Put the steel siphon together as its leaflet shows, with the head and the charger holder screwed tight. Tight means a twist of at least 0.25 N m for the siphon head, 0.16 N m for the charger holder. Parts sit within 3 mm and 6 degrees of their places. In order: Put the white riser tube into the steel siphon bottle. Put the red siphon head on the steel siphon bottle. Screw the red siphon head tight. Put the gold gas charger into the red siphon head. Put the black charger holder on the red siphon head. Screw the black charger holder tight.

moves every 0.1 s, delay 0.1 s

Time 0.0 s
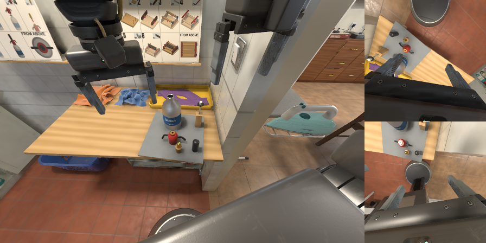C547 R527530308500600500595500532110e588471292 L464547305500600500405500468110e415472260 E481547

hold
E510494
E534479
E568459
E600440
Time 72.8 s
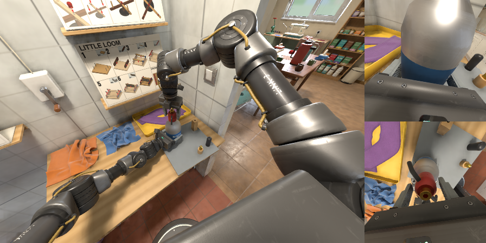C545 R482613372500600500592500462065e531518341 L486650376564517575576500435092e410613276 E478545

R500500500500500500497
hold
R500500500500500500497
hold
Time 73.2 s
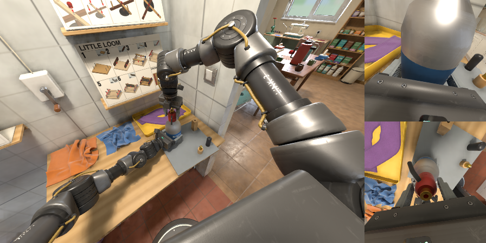C545 R482613372500600500592500462057e531518341 L486650376564517575576500435092e410613276 E478545

R500500500500500500497
hold
R500500500500500500497
hold
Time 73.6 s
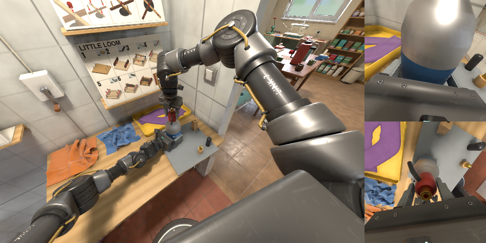C545 R482613372500600500592500462051e531518341 L486650376564517575576500435092e410613276 E478545

R500500500500500500497
hold
R500500501500500500497
hold
R499500501500500500497
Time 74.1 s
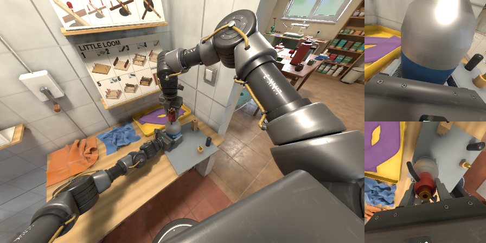C545 R482613372500600500592500462047e531518341 L486650377564517575576500435092e410613276 E478545

hold
R499500500500500500497
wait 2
R500500501500508500500
R500501500500516500500
R500501500500522500500
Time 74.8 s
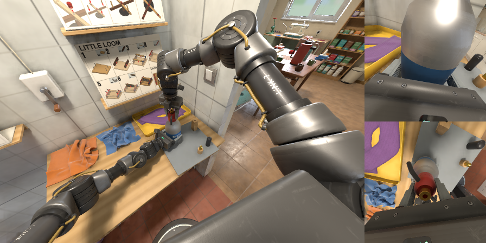C545 R482613372500600500589500454047e532519341 L486650376564517575576500435092e410613276 E478545

R500501500500522500500
R500501501500522500500
R500501501500522500500
R500502501500523500500
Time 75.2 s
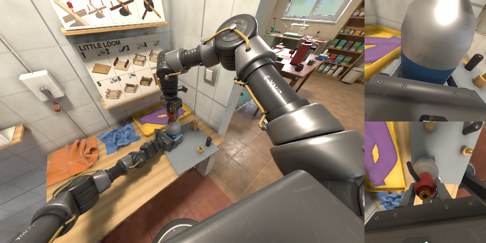C545 R482614372500600500571500430047e533520342 L486650377564517575576500435092e410613276 E478545

R500502501500521500500
R500502501500514500500
hold
hold
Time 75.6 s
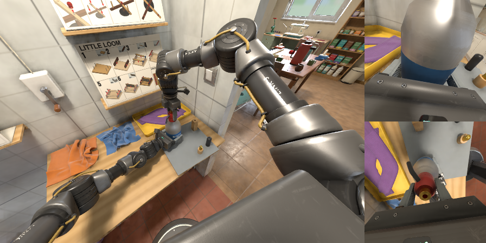C545 R482614372500600500556500417047e533522343 L486650377564517575576500435092e410613276 E478545

hold
R500502501500508500500
R500502501500516500500
R500502501500522500500
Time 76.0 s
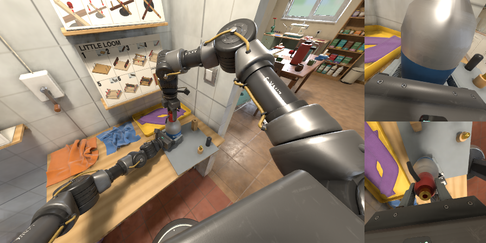C545 R482614372500600500548500412047e533523343 L486650377564517575576500435092e410613276 E478545

R500502501500522500500
R500502501500522500500
R500502501500522500500
R500502501500522500500
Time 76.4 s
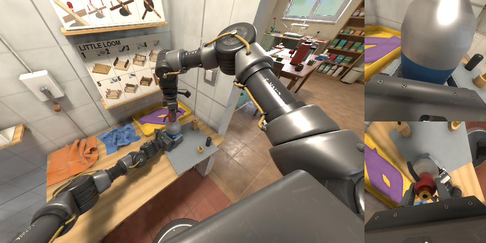C545 R482614372500600500524500403047e533524344 L486650377564517575576500435092e410613276 E478545

R500502501500521500500
R500501500500514500500
hold
hold
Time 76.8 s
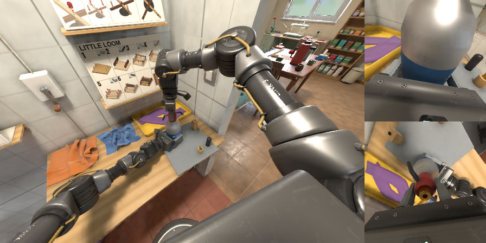C545 R482614372500600500500500400047e534526344 L486650376564517575576500435092e410613276 E478545

hold
R500502500500508500500
R500502500500517500500
R500502500500522500500
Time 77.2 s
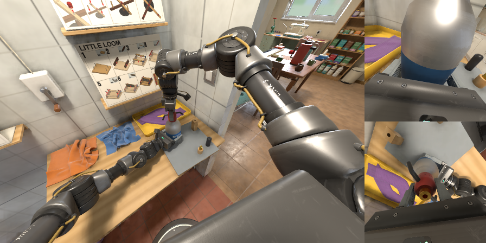C545 R482614372500600500495500400047e534526344 L486650377564517575576500435092e410613276 E478545

R500502500500522500500e502503501
R500502500500522500500e501497499
R500502500500523500500
R500502500500523500500
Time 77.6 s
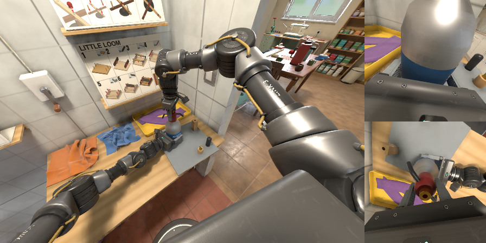C545 R482614372500600500462500407047e534526344 L486650377564517575576500435092e410613276 E478545

R500502500500521500500
R500502500500514500500
hold
hold
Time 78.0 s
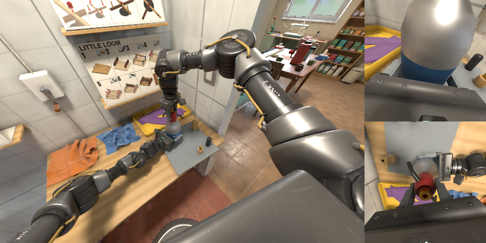C545 R482614372500600500445500417047e534527345 L486650376564517575576500435092e410613276 E478545

hold
R500502500500508500500e500497499
R500502500500516500500
R500502500500522500500
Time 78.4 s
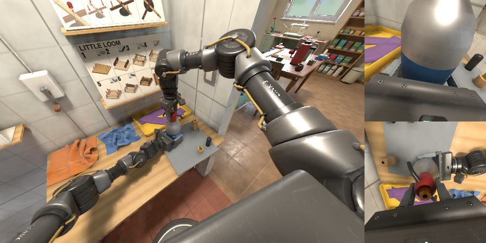C545 R482614372500600500437500422047e534527345 L486650377564517575576500435092e410613276 E478545

R500502500500523500500
R500501500500523500500e501503501
R500501500500522500500e500498499
R500501500500522500500e500495498
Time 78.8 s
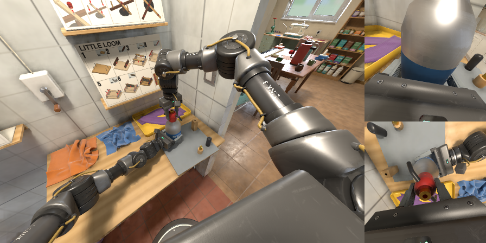C545 R482614372500600500419500441047e535528345 L486650376564517575576500435092e410613276 E478545

R500501500500521500500
R500501500500515500500
hold
hold
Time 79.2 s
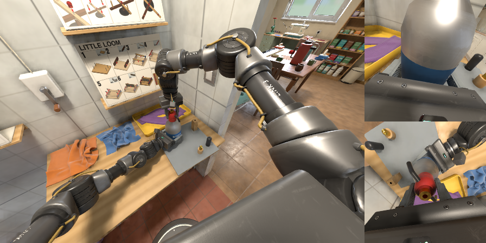C545 R482613372500600500408500462047e534527344 L486650376564517575576500435092e409613276 E478545

hold
R500501500500508500500
R500501500500516500500
R500501500500521500500e500499500
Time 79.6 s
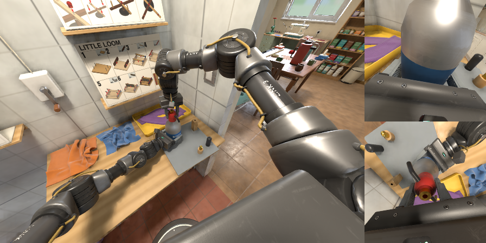C545 R482613372500600500404500471047e535527345 L486650376564517575576500435092e409613276 E478545

R500501499500522500500e500496499
R500501499500523500500
R500501499500523500500
R500501500500522500500e500503501
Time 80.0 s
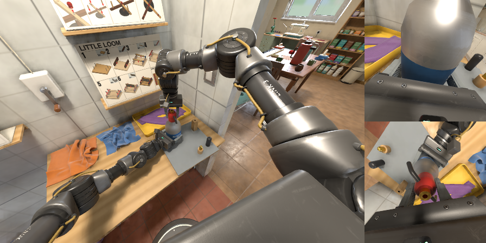C545 R482614372500600500400500500047e535527345 L486650376564517575576500435092e410613275 E478545

R499501500500521500500e499497499
R499501500500514500500
hold
hold
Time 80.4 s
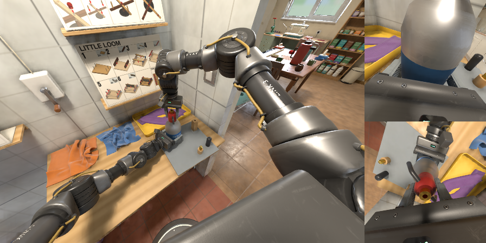C545 R482614372500600500402500519047e534526345 L486650376564517575576500435092e410613276 E478545

hold
R499501500500508500500
R499501500500516500500
R499501500500522500500
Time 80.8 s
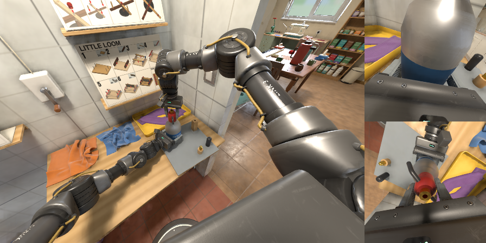C545 R482614372500600500404500529047e534527345 L486650376564517575576500435092e410613276 E478545

R499501500500522500500e500499499
R499501500500523500500e499495498
R499501500500522500500
R499501500500522500500
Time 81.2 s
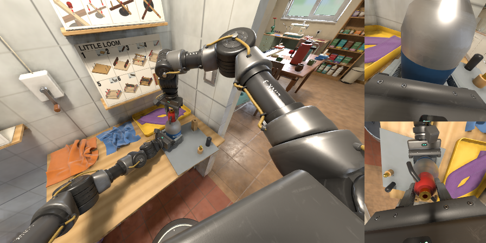C545 R482614372500600500417500556047e534526345 L486650376564517575576500435092e410613276 E478545

R499501500500521500500
R499501500500514500500
hold
hold
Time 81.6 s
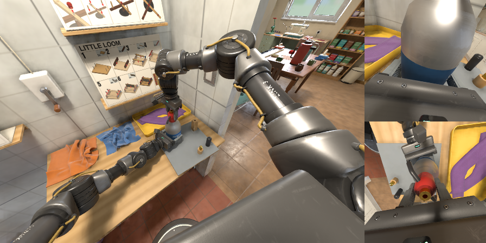C545 R482614372500600500429500571047e534528345 L486650376564517575576500435092e409613276 E478545

hold
R499501500500508500500e499495498
R499501500500517500500
R499501500500522500500
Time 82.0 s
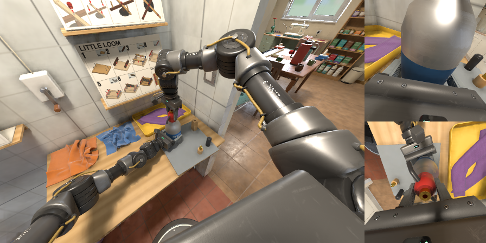C545 R482614372500600500434500575047e534527345 L486650376564517575576500435092e409613276 E478545

R499501500500522500500
R499501500500522500500
R499501500500522500500e500498499
R499501500500522500500e499495498
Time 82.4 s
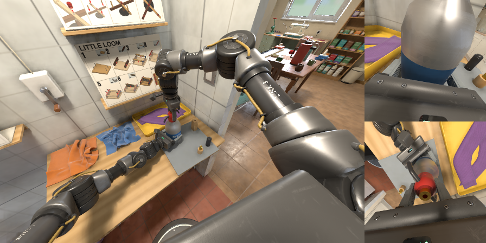C545 R482614372500600500458500591047e534528345 L486650376564517575576500435092e409613276 E478545

R499501500500521500500
R499501500500514500500
hold
hold
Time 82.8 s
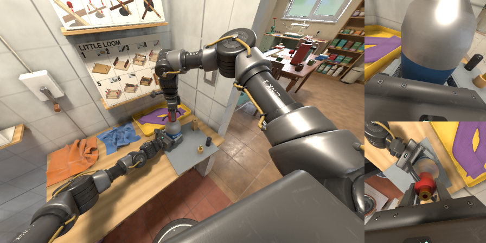C545 R482614372500600500481500598047e534527345 L486650376564517575576500435092e409613276 E478545

R499501500500500500500
hold
R499501500500504500500
R499502500500512500500
R498502500500519500500e499500500
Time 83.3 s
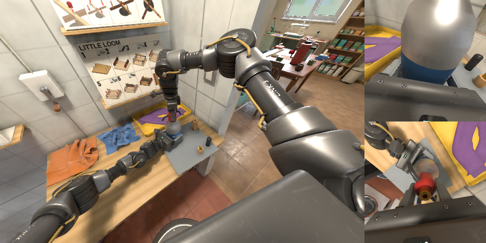C545 R482614372500600500487500599047e535527345 L486650376564517575576500435092e409613276 E478545

R498502501500522500500e498498499
R498502501500522500500
R498502501500522500500
R499503501500522500500e501503501
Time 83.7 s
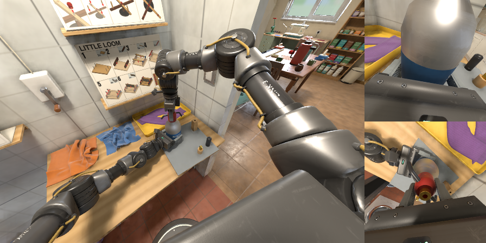C545 R482614372500600500516500599047e534527345 L486650377564517575576500435092e409613276 E478545

R499503501500522501500e500499500
R499502501500518500500
R499502501500510500500
hold
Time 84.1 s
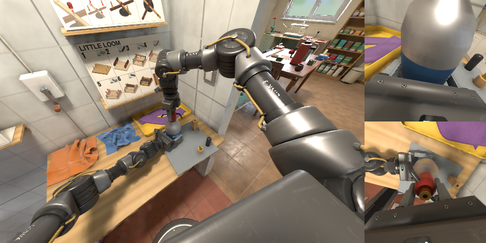C545 R482614372500600500538500592047e534527345 L486650377564517575576500435092e409613276 E478545

hold
R499502501500508500500e500501500
R499502501500516500500
R498502501500522500500
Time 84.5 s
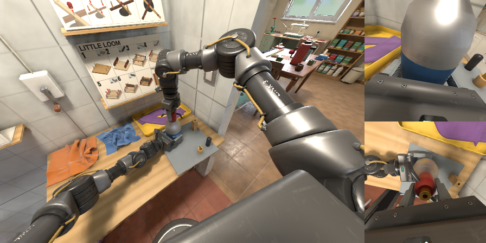C545 R482614372500600500544500590047e534527345 L486650377564517575576500435092e409613276 E478545

R499502501500522500500e500500500
R499502501500522500500e499495498
R499502501500522500500
R499501501500522500500
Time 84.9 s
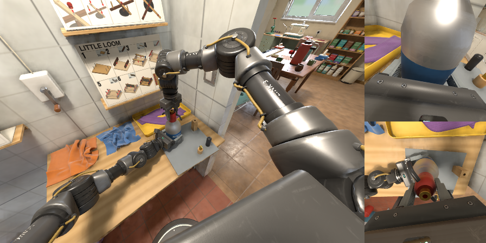C545 R482614372500600500568500573047e534526345 L486650377564517575576500435092e409613276 E478545

R499501501500521500500
R499501501500515500500
hold
hold
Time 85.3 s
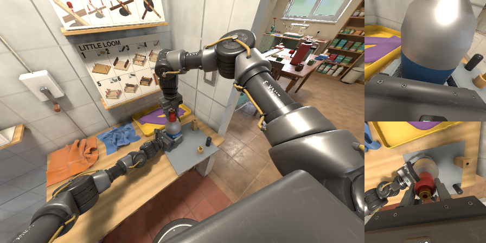C545 R482614372500600500583500555047e534528345 L486650377564517575576500435092e409613276 E478545

hold
R500501501500507500500
R500501501500515500500
R500502501500520500500
R500502501500521500500
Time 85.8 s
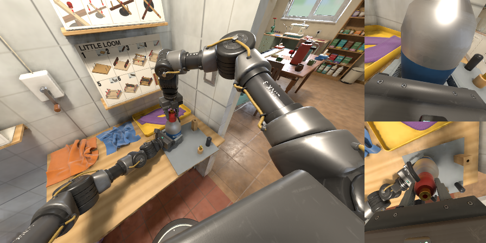C545 R482614372500600500589500545047e535529345 L486650376564517575576500435092e409613276 E478545

R500501501500521500500e500499500
R500501501500519500500e499496499
R500501501500513500500
hold
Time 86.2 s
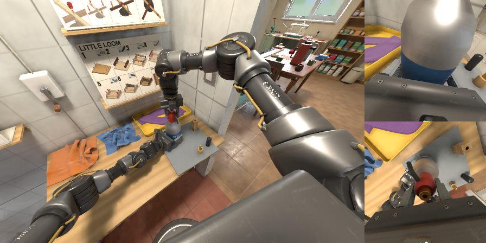C545 R482614372500600500597500523047e535528345 L486650377564517575576500435092e410613276 E478545

hold
hold
R500501501500500500519
hold
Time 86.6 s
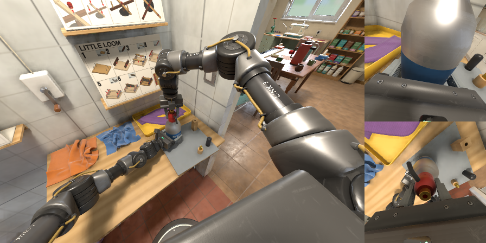C545 R482614372500600500598500517050e535528345 L486650377564517575576500435092e410613276 E478545

hold
R500500500
R500499500
hold
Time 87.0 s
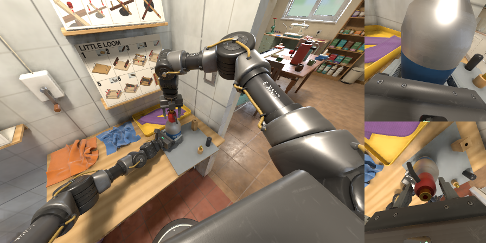C545 R482614372500600500598500517066e535528345 L486650376564517575576500435092e410613276 E478545

R500496500500498500500
R500492500500496500500
R500486500500492500500
R500481500500486500500
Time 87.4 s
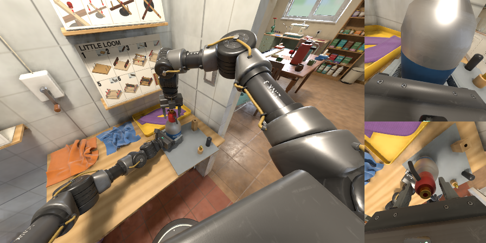C545 R482612372500600500598500521066e535528345 L486650376564517575576500435092e410613276 E478545

R500480501500481500500e499482494
R500483500500479500500e498482494
R500489501500471500500e498485494
R500495500500459500500e497488495
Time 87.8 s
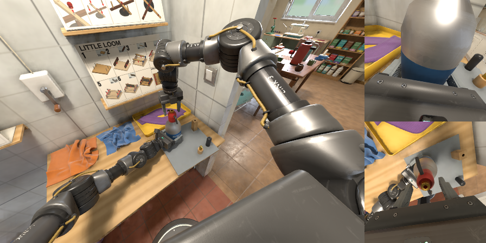C545 R482605372500600500590500544066e535522343 L486650376564517575576500435092e410613276 E478545

R500499500500448500500e497489495
R500499500500444500500
R501500500500442500500
R500500501500442500500
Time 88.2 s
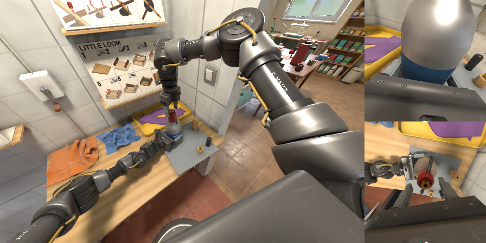C545 R482605372500600500543500590066e534517341 L486650376564517575576500435092e410613276 E478545

R500500501500442500500e499496498
R500500500500442500500e500500500
R500500500500443500500
R500501500500442500500e500499499
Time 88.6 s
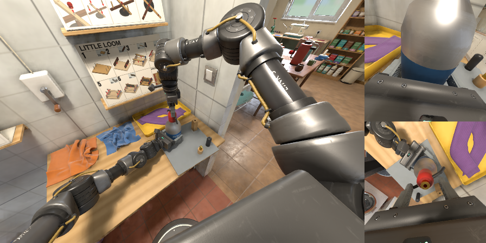C545 R482605372500600500459500591066e533515340 L486650376564517575576500435092e410613275 E478545

R500500500500442500500e500501500
R500500500500442500500
R500500501500442500500e500500500
R500500501500442500500e500500500
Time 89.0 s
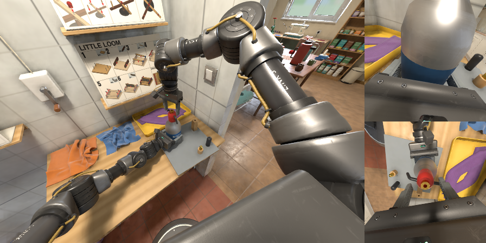C545 R482604372500600500407500537066e533514340 L486650376564517575576500435092e409613275 E478545

R500500501500443500500e501501501
R500500500500442500500e501502501
R500500500500442500500
R500501500500442500500e501500500
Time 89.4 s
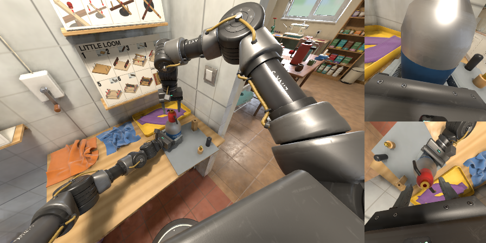C545 R482604372500600500404500472066e533515340 L486650376564517575576500435092e410613276 E478545

R500502500500450500500
R500505500500462500500e502506503
R501510501500476500500e502511505
R501515502500486500500e502514506
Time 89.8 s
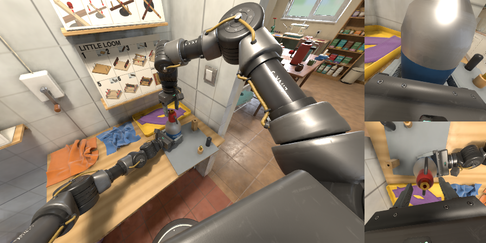C545 R482606372500600500440501420066e533516341 L486650376564517575576500435092e410613276 E478545

R500518501500492500500e500511504
R500517500e500509503
R500514498
R500509499
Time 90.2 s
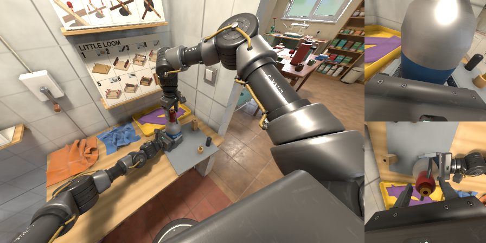C545 R482612372500600500446501416066e533520342 L486650376564517575576500435092e409613276 E478545

R500505500
hold
hold
hold
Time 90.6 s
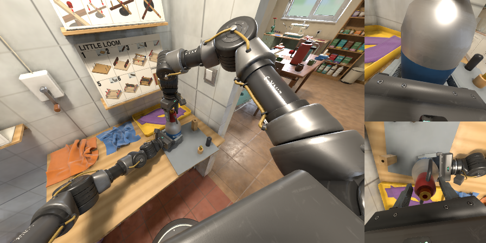C545 R482614372500600500445501416066e533521342 L486650376564517575576500435092e409613276 E478545

R500500500500500500497
hold
R500500500500500500497
hold
R500500501500500500497
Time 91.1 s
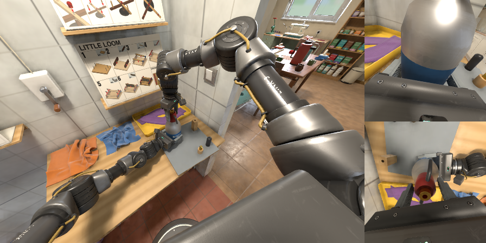C545 R482614372500600501445501416060e533521342 L486650376564517575576500435092e409613276 E478545

hold
R500500500500500500497
hold
R500500500500500500497
